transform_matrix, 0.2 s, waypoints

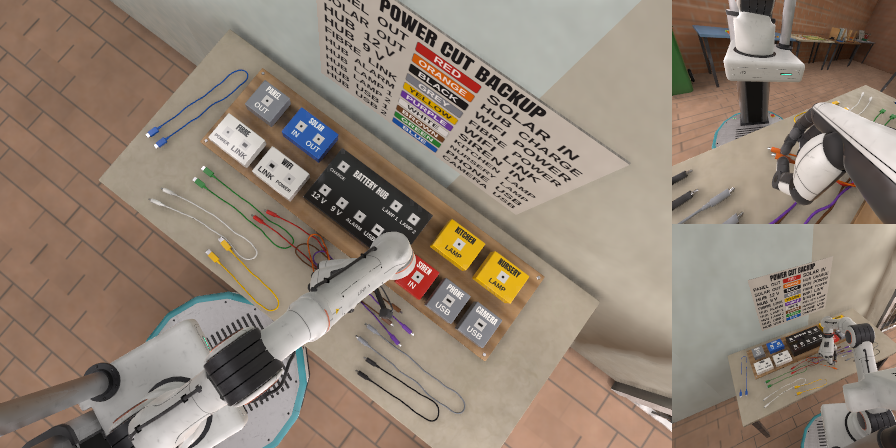R 496 19 41, -22 -36 -91, -85 52 0, 0, tips 25 52 154, 27 78 157, 9 64 92, -14 59 82, -30 58 74. Base. Camera 529 49 1277, 7 13 -99, 86 -51 0
matrix: -0.474 -0.852 -0.222 0.496 -0.773 0.523 -0.358 0.019 0.421 0.002 -0.907 0.041; gripper: 0.000; thumb: 0.025 0.052 0.154; index: 0.027 0.078 0.157; middle: 0.009 0.064 0.092; ring: -0.014 0.059 0.082; little: -0.030 0.058 0.074
base: 0.000 0.000 0.000

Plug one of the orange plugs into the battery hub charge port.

matrix: -0.473 -0.852 -0.224 0.495 -0.772 0.524 -0.359 0.019 0.423 0.003 -0.906 0.045; thumb: 0.025 0.056 0.152; index: 0.027 0.074 0.155; ring: -0.015 0.060 0.082
